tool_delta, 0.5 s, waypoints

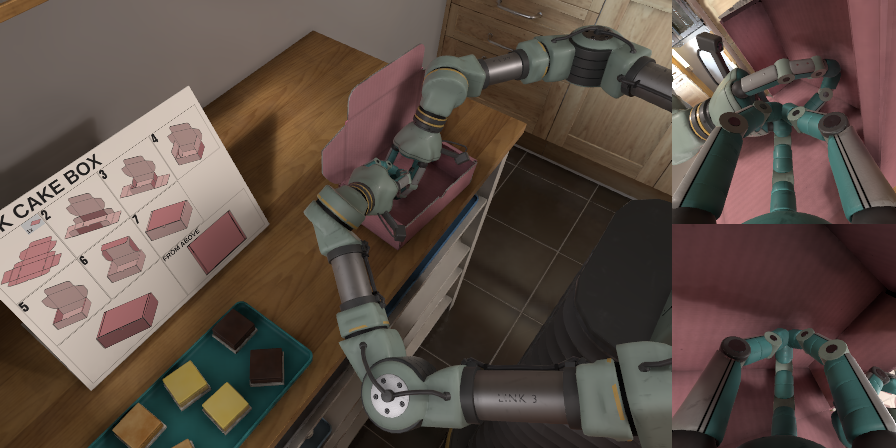R 133 809 727, -30 90 -31, -62 -43 -66, 0, tips 0 -2 145, 2 7 147, -7 4 147. L 119 737 703, 49 42 76, -24 91 -35, 0, tips 0 4 146, 5 -4 147, -5 -4 147. Base. Camera 1686, 1 78 62, 100 -1 0

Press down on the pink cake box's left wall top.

R501497507501501500533t500522485i472478473m529483475 L499486493505501498534t500477483i471518474m530520472 B500500500
